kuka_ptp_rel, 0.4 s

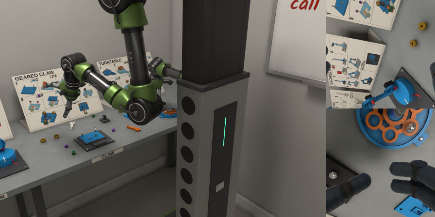R joints -6 -5 102 -32 -73 -125, 478 -237 73, 0 0 -100, -68 73 0, 21, tips 0 -20 129, 12 19 131, -12 19 130. L joints 19 -16 133 1 -100 -4, 465 341 232, 80 21 -56, -54 -14 -83, 126, tips 0 75 145, 12 -74 147, -12 -74 147. Torso joints 686. Base. Camera -733 751 692, 70 -59 -39, -65 -76 -1

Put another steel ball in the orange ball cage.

R: PTP_REL {A1 2.86, A2 5.34, A3 -6.21, A4 -3.46, A5 -5.66, A6 9.85}
R: GRIP(21.0)
